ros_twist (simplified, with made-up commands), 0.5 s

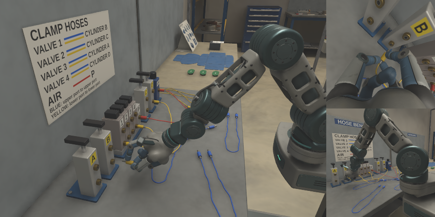R 652 241 66, 70 -1 -71, -1 -100 0, 3, tips 0 -13 157, 30 0 159, 0 9 156, 23 0 99. Base. Camera 407 831 606, 22 -86 -46, -97 -24 -1

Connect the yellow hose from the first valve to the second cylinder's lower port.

twist: {linear: {x: 0.016, y: 0.001, z: -0.015}, angular: {x: -0.01, y: 0.00, z: 0.01}}
gripper: {position: 0.000}
thumb: {thumb_x: 0.000, thumb_y: 0.000, thumb_z: 0.000}
index: {index_x: 0.000, index_y: 0.000, index_z: 0.000}
middle: {middle_x: 0.000, middle_y: 0.000, middle_z: 0.000}
ring: {ring_x: 0.000, ring_y: 0.000, ring_z: 0.000}
cmd_vel: {linear: {x: 0.000, y: 0.000}, angular: {z: 0.000}}
